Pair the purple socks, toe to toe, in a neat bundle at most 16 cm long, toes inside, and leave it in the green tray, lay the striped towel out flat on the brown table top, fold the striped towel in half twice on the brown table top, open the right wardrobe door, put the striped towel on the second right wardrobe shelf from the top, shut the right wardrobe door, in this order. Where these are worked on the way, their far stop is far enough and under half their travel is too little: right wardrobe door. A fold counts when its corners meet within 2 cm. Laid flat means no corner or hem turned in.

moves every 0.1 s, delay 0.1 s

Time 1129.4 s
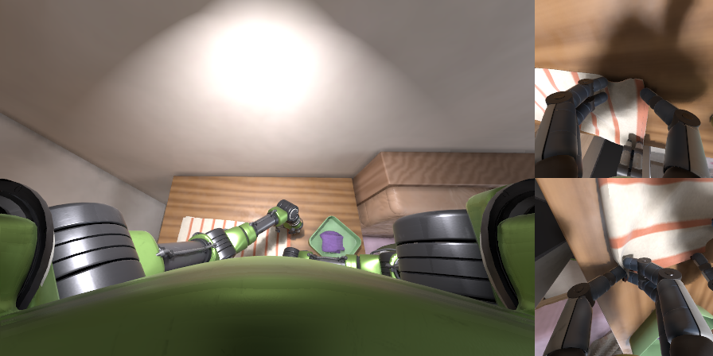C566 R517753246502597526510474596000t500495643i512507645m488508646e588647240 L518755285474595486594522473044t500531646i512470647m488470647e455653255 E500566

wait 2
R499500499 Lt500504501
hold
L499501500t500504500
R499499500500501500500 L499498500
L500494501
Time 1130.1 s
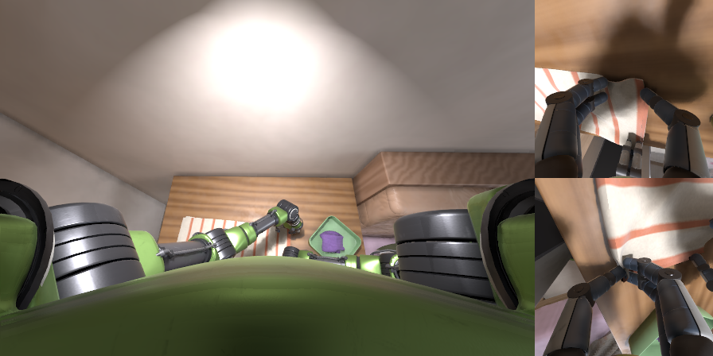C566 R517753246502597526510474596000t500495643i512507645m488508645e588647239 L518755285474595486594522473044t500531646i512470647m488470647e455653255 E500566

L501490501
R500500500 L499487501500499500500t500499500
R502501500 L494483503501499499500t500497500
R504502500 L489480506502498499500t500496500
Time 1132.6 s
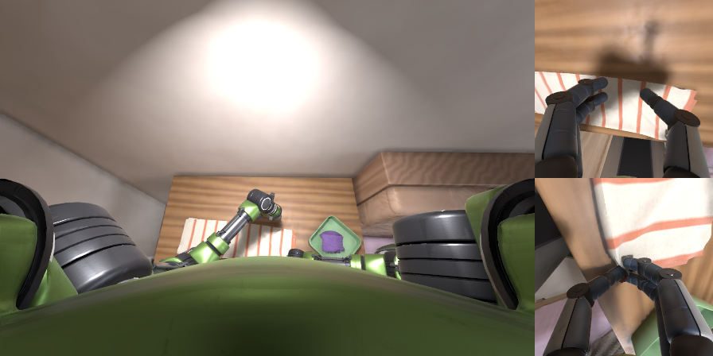C566 R522754245504596527513473595000t500494643i512508645m488507645e591645241 L494733298482598500597518482044t500531646i512470647m488470647e434654237 E500566

R499498496t500484502i500514501m500515501
R498497496t500494500i500506500m500506500 L505502497499500500500
R498495496t500493500i500507500m500507500 L517506490497501502500
R498493495t500496500i500505500m500505500 L529511484495502503500
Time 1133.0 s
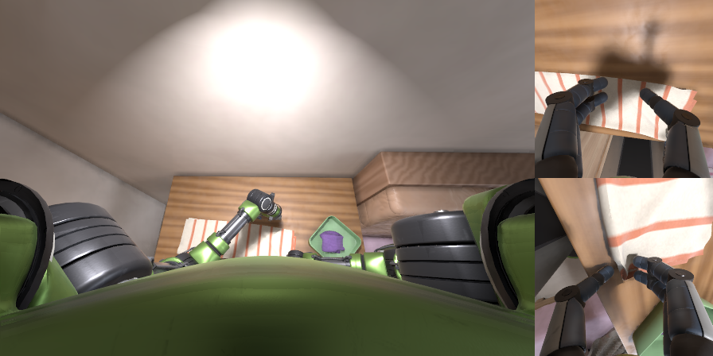C566 R521754244504596527513473595029t500476646i512522646m488522646e592645243 L494733298481598499597518482044t500531646i512470647m488470647e434654237 E500566

R498491495 L536515480494503504500
R500489496501500500500t500501500i500501500m500501500 L539518478493503504500
R501486501502500500500t500501500i500499500m500499500 L540518477492502504500
R502483505503500500500t500502500i500499500m500499500 L540518477492502503500
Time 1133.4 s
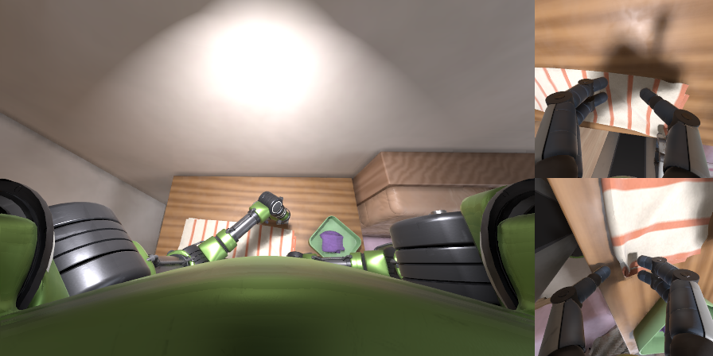C566 R521751242504596527513473595037t500473646i512526646m488527646e593645245 L504737293477597495595521479044t500531646i512470647m488470647e439655244 E500566

R501481508503500500500t500508498i500494499m500494499 L540516478492502503500
R501484513t500505500i500495500m500495500 L535514480494502503500
R502492520502500500500t500504500 L526512484496502502500
R502500527t500503501i500496501m500496501 L516511487
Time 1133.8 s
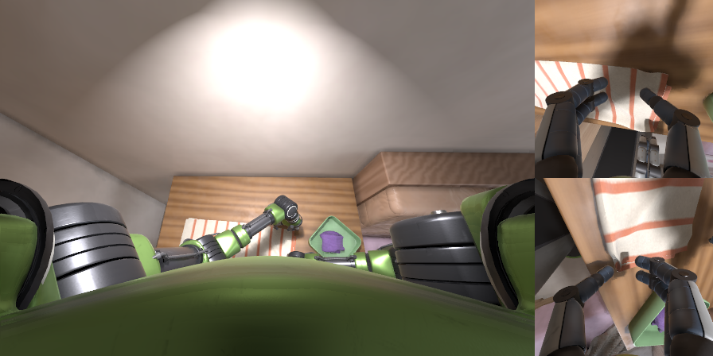C566 R521746245503595530513470595027t500479645i512522646m488523646e595643244 L516743286473595487594523475044t500531646i512470647m488470647e449654251 E500566

R501505532t500504500i500496500m500496500 L509510489
R501508529i500495500m500495500 L507510491
R500509520t500505499i500496499m500496499 L506510491
R501510511t500501500i500498500m500498500 L506510492
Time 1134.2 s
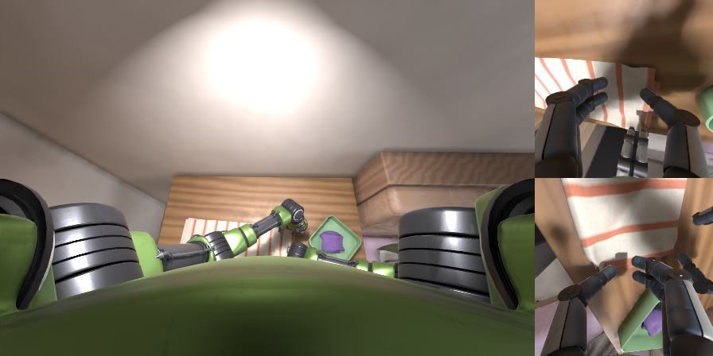C566 R522746254503595530513470594019t500482645i512518647m488518647e592643231 L521746282472595486593524473044t500531646i512470647m488470647e453653253 E500566

R500510504t500504499i500497499m500497499 L507510493
R500509501t500499500i500500501m500499500 L506509494
L504506495
Rt500498501m500501501
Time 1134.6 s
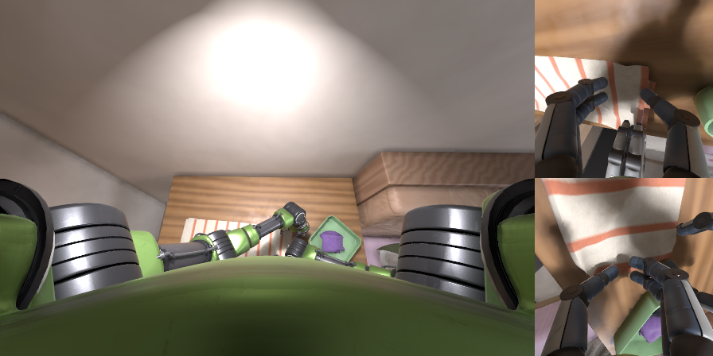C566 R522750256503595531512469594013t500485645i512515646m488515646e589644228 L523750280472595486593524473044t500531646i512470647m488470647e456653254 E500566

hold
hold
hold
hold
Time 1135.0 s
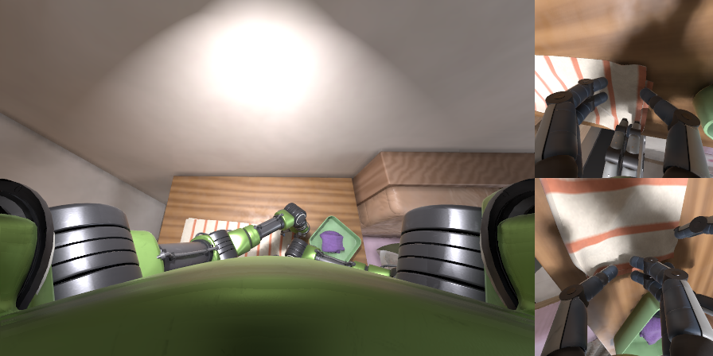C566 R523750256503595531512469594016t500483646i512516647m488516647e589645228 L524750280472595486593523473044t500531646i512470647m488470647e457653254 E500566

hold
R500501500 L500502499
R499503501 L500504499
R499504501 L501506499
R499505500 L502506499
R499506500 L502507498
